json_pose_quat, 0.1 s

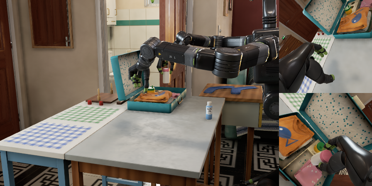R 571 -118 175, 0 0 -100, 95 30 0, 33, tips 15 21 125, 24 70 125, 6 69 125, -10 42 56, -22 42 51. L 553 375 182, 8 -8 -99, -72 68 -11, 67, tips 15 -6 124, 23 -88 126, 6 -88 125, -10 -40 66, -21 -39 59. Base. Camera 93 1668 460, 33 -92 -22, -94 -34 -2
{"right": {"position": [0.571, -0.118, 0.175], "rotation": [0.001, -0.590, -0.808, 0.002], "gripper": 0.033, "thumb": [0.015, 0.021, 0.125], "index": [0.024, 0.070, 0.125], "middle": [0.006, 0.069, 0.125], "ring": [-0.010, 0.042, 0.056], "little": [-0.022, 0.042, 0.051]}, "left": {"position": [0.553, 0.375, 0.182], "rotation": [0.020, -0.395, 0.917, -0.050], "gripper": 0.067, "thumb": [0.015, -0.006, 0.124], "index": [0.023, -0.088, 0.126], "middle": [0.006, -0.088, 0.125], "ring": [-0.010, -0.040, 0.066], "little": [-0.021, -0.039, 0.059]}, "base": [0.000, 0.000, 0.000]}

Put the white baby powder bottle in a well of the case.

{"right": {"position": [0.600, -0.139, 0.174], "rotation": [0.001, -0.612, -0.791, 0.001], "gripper": 0.018, "thumb": [0.016, 0.037, 0.122], "index": [0.023, 0.061, 0.124], "middle": [0.006, 0.061, 0.123], "little": [-0.021, 0.041, 0.052]}, "left": {"position": [0.553, 0.376, 0.183], "index": [0.023, -0.087, 0.126], "middle": [0.006, -0.087, 0.125]}}
